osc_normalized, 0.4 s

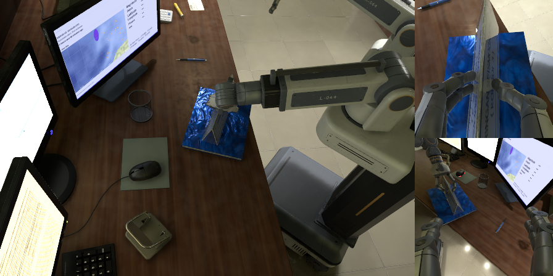R 586 -32 334, 23 81 -54, 97 -13 21, 126, tips 0 -75 146, 12 74 147, -12 74 147. L 468 314 94, 29 -50 -82, -93 -36 -11, 23, tips 0 20 145, 12 -19 146, -12 -22 147. Camera 110 1001 919, 30 -52 -80, -79 -60 10

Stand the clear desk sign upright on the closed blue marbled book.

[0.000, 0.000, 0.000, 0.000, 0.000, 0.000, -1.00, 0.000, 0.000, 0.000, 0.000, 0.000, 0.000, 0.000, 0.000, 0.000, -0.032, -0.005, -0.162, 0.000, 0.000, 0.000, 0.86, 0.000, 0.000, 0.000, 0.000, 0.000, 0.000, 0.000, 0.000, 0.000]
